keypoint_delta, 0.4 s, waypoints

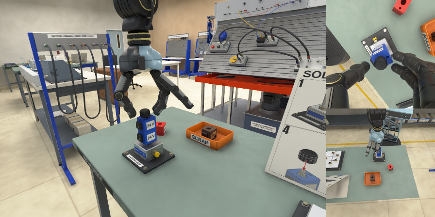R -60 169 486, 0 100 0, 99 0 16, 48, tips 0 -37 175, 30 35 178, 0 35 177, -30 125 157. Camera 1135, -1 33 95, 100 4 0

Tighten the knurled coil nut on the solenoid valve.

R506500503522499454478499546t500500500i500500500m500500500r500500500
